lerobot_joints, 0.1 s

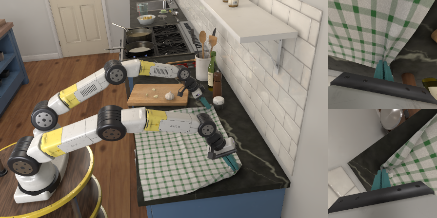R joints 7 61 12 47 -24 45 -69, 915 -203 31, 48 0 -87, -84 26 -47, 2. L joints 9 60 -7 46 5 40 -16, 915 305 32, 53 0 -85, 0 100 0, 3. Camera 582 -1185 939, 5 86 -51, 99 -10 -7
{"right_j1.pos": 7.3, "right_j2.pos": 60.7, "right_j3.pos": 12.0, "right_j4.pos": 47.0, "right_j5.pos": -23.8, "right_j6.pos": 44.5, "right_j7.pos": -68.7, "right_grip.pos": 2, "left_j1.pos": 8.5, "left_j2.pos": 59.9, "left_j3.pos": -6.6, "left_j4.pos": 46.3, "left_j5.pos": 5.1, "left_j6.pos": 40.4, "left_j7.pos": -15.7, "left_grip.pos": 3}

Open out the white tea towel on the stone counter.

{"right_j1.pos": 7.3, "right_j2.pos": 60.7, "right_j3.pos": 12.0, "right_j4.pos": 47.1, "right_j5.pos": -23.8, "right_j6.pos": 44.4, "right_j7.pos": -68.6, "right_grip.pos": 1, "left_j1.pos": 8.6, "left_j2.pos": 60.0, "left_j3.pos": -6.6, "left_j4.pos": 46.1, "left_j5.pos": 5.0, "left_j6.pos": 40.5, "left_j7.pos": -15.7, "left_grip.pos": 5}
